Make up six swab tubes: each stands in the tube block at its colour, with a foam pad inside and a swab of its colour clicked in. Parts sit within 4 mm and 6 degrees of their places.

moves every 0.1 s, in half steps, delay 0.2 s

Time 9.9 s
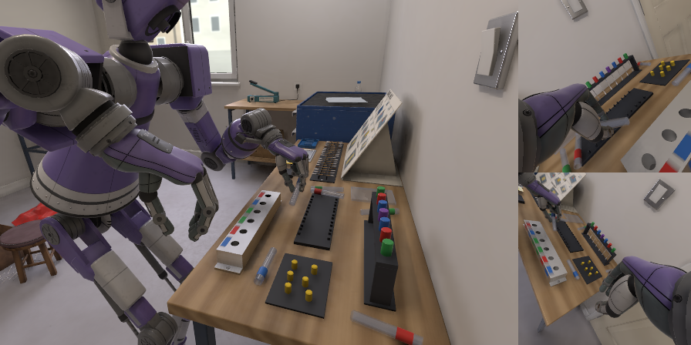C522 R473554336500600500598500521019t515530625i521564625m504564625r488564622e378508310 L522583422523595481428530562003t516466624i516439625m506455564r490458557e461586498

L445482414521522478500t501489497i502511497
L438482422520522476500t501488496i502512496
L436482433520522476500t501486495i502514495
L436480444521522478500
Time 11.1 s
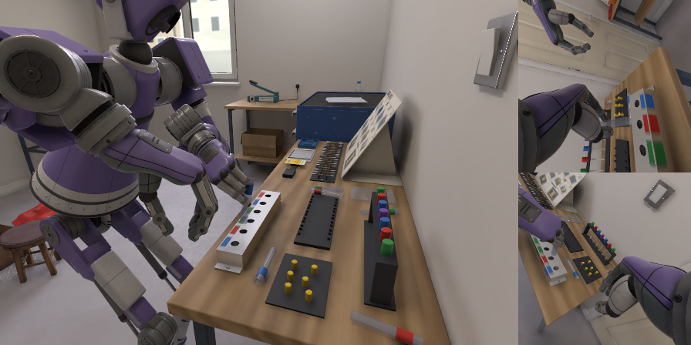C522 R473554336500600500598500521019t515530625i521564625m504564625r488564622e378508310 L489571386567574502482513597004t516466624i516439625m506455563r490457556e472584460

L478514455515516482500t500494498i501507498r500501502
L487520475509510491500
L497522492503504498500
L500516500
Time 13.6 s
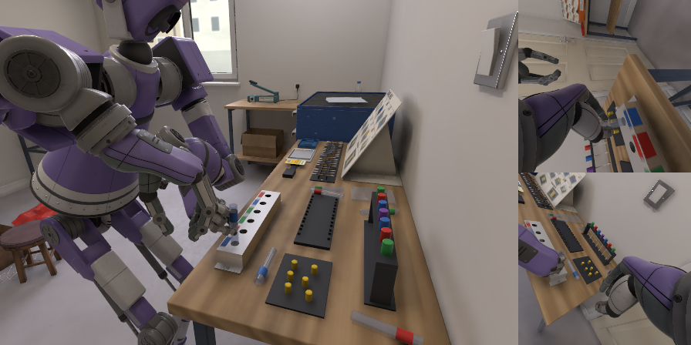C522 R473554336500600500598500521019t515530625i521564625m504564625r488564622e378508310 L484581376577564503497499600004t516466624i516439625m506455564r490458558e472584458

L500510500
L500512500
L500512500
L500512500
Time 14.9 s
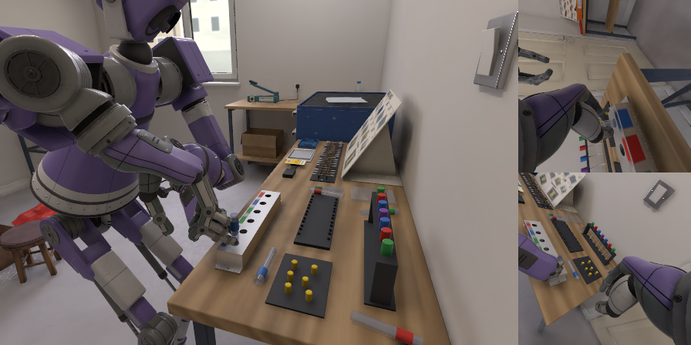C522 R473554336500600500598500521019t515530625i521564625m504564625r488564622e378508310 L484585376577564505494499600005t516467625i515438626m506455564r490458558e471584459

L497498500500494500500t500503500i500497500
L486488498t500503500m500501501r500500501
L472474498m500502504r500501504e493496473
L458456500500502500500t499501500m500500503r500501505e508484460
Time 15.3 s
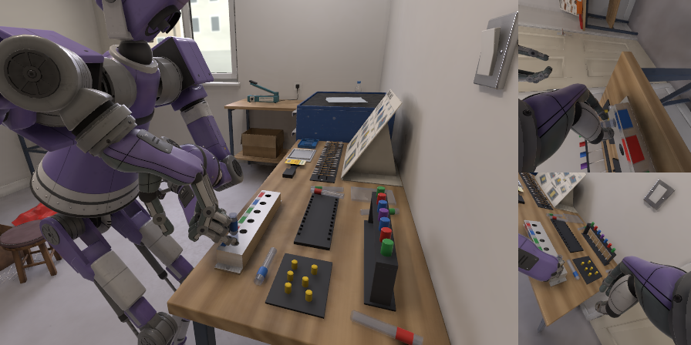C522 R473554336500600500598500521019t515530625i521564625m504564625r488564622e378508310 L484585376576564508490499599009t516470625i516435626m506455565r490458558e469585457

L456440504500504500500t499501500m500502504r500501505e520476452
L482428523498508501500m500502504r500501504e533472467
L510420539498512501500r500501503e540476491
L551434535498514501500m500500502
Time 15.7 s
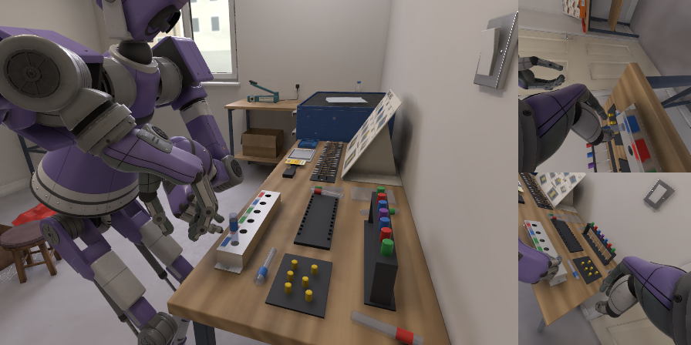C522 R473554336500600500598500521019t515530625i521564625m504564625r488564622e378508310 L476574376576564506492499600010t515471625i516434626m507457569r490459563e473580449

L584460522498514501500m500499502r500500501
L601482522500514500500
L608492529499514498500
L605498541497512500500m500499501
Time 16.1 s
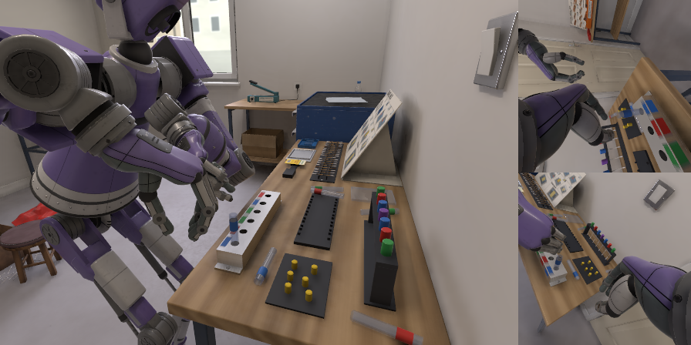C522 R473554336500600500598500521019t515530625i521564625m504564625r488564622e378508310 L488562382576565497503501600010t515472625i516434626m507458572r490460566e484577458

R500500500 L598500553497510500500m500499501
L590502566497510500500
L583506576497510500500m500499501
L572506584498510501500
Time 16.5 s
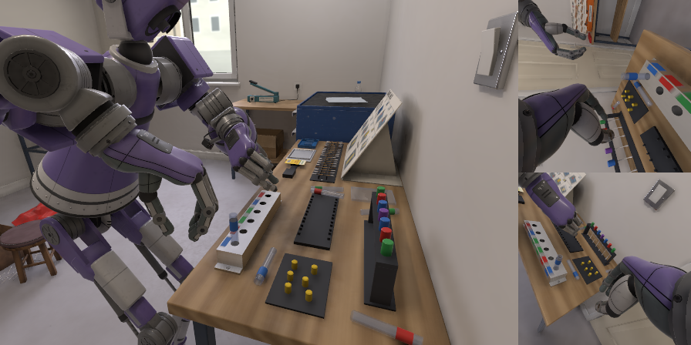C522 R473554336500600500598500521019t515530625i521564625m504564625r488564622e378508310 L510562392576565490512502599011t515472625i516434626m507457573r490460566e490573482

L559506591498510501500
L546506600497512500500
L533506606497512500500
L528510602498514501500
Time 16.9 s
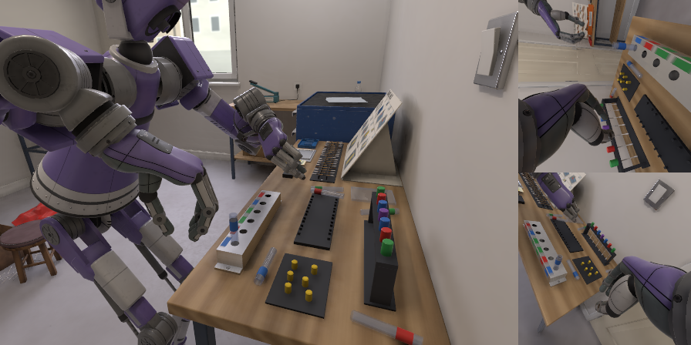C522 R473554336500600500598500521019t515530625i521564625m504564625r488564622e378508310 L525563411574565483520503598011t515472625i516434626m507456574r490460566e487563511

L530516594498516501500
L542524573498514501500
L552528556498510501500
L549530539498508501500
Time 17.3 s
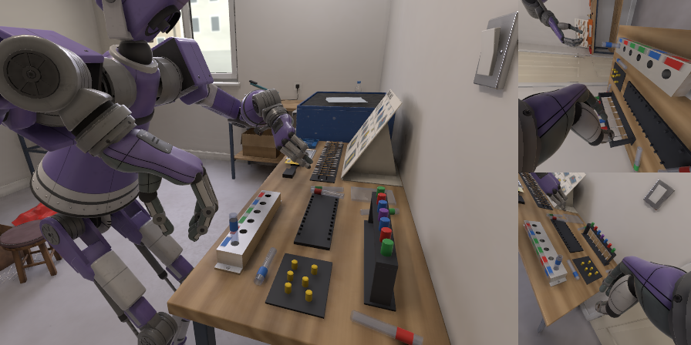C522 R473554336500600500598500521019t515530625i521564625m504564625r488564622e378508310 L531566432572565474531505595011t515472625i516434626m507456574r490460566e477544535

L543530533499506498500
L534526527499506498500
L530530525500506500500
L524532520500506500500
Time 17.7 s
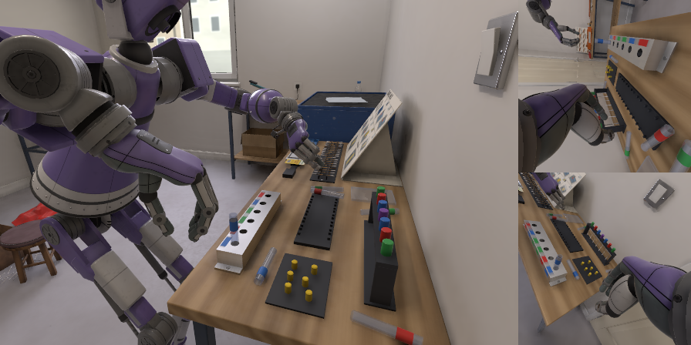C522 R473554336500600500598500521019t515530625i521564625m504564625r488564622e378508310 L541572440570564469536506593011t515472625i516434626m507456574r490460566e476540537

L522536517500506500500
L518540515498506501500
L514538512500506500500
L507534507500504500500
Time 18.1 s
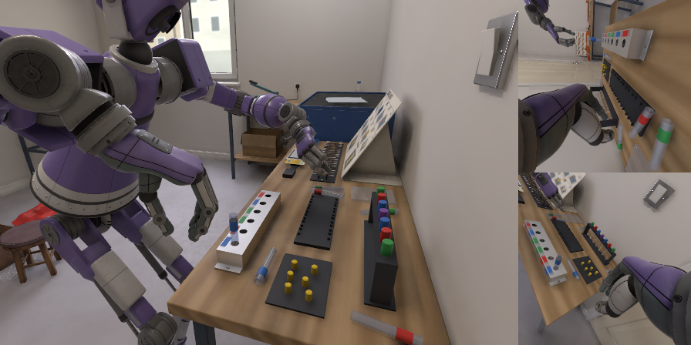C522 R473554336500600500598500521019t515530625i521564625m504564625r488564622e378508310 L546579444568564465540507591011t515472625i516434626m507456574r490460566e475544536

L504528502500502500500
hold
L500506500
hold
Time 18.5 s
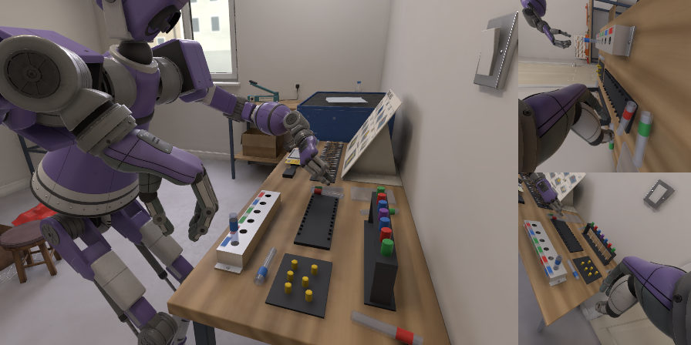C522 R473554336500600500598500521019t515530625i521564625m504564625r488564622e378508310 L548586445567564463543507590011t515472625i516434626m507456574r490460566e475548534

hold
L503510508
L506522513
L506534508
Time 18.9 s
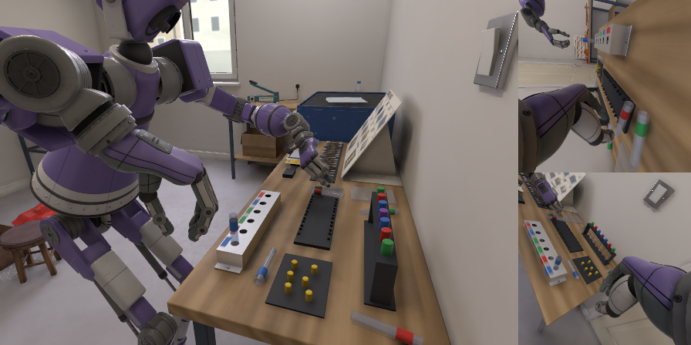C522 R473554336500600500598500521019t515530625i521564625m504564625r488564622e378508310 L548587445567564463543507590011t515472625i516434626m507456574r490460566e474548534

L502538503e499516491
L500534500e498512494
L500526500
L500514500i500502500
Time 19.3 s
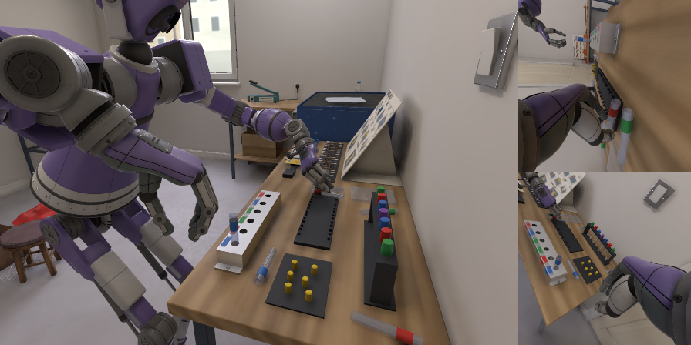C522 R473554336500600500598500521019t515530625i521564625m504564625r488564622e378508310 L548593447567564463543507590012t515472625i515433626m507456574r490460566e474551533

hold
hold
hold
L500492500i500502499
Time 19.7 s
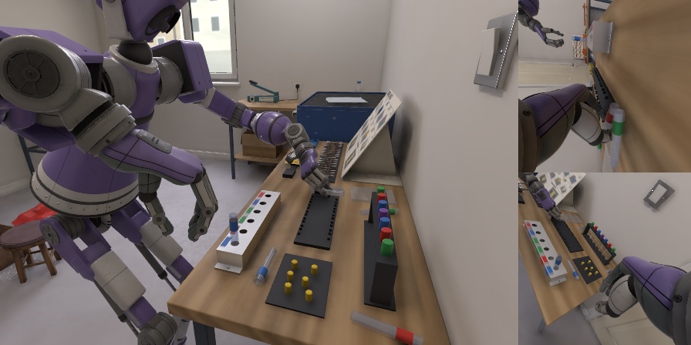C522 R473554336500600500598500521019t515530625i521564625m504564625r488564622e378508310 L548596447567564463543507590012t515472625i515434626m507456574r490460566e473552532

L500480500
L501466502
L498462501500502500500i500499500
L500466500
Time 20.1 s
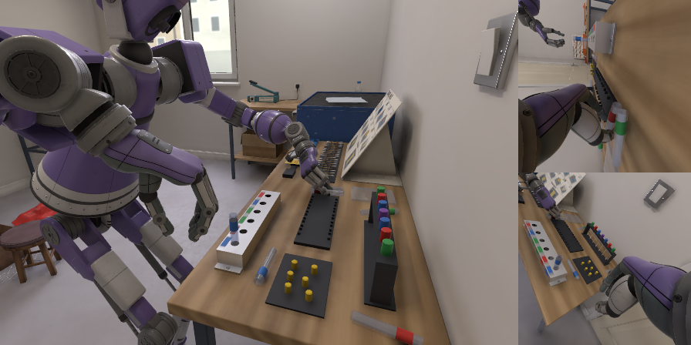C522 R473554336500600500598500521019t515530625i521564625m504564625r488564622e378508310 L548593447567564463543507590011t515472625i515436625m507456574r490460566e474550533

L500474500
L500486500
hold
hold
